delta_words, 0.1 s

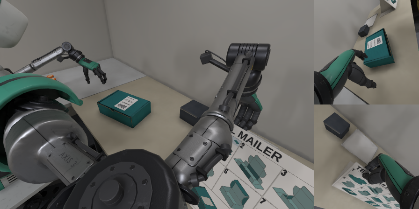R 196 326 356, -24 95 -19, 74 31 59, 0, tips 15 40 124, 21 51 126, 4 52 124, -12 51 122, -28 56 108. L -358 422 851, 13 99 -2, -96 13 24, 88, tips 15 5 125, 24 -98 125, 6 -98 125, -10 -40 66, -22 -39 59. Base. Camera 576, -1 57 82, 100 2 0

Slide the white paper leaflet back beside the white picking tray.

R left 19 up 1 away 33 tipaway 0t506537479i498476487m500493496r501491495l500500500 L right 0 close 1t500499500i500500500m500500500r500500500l500500499 B500500500
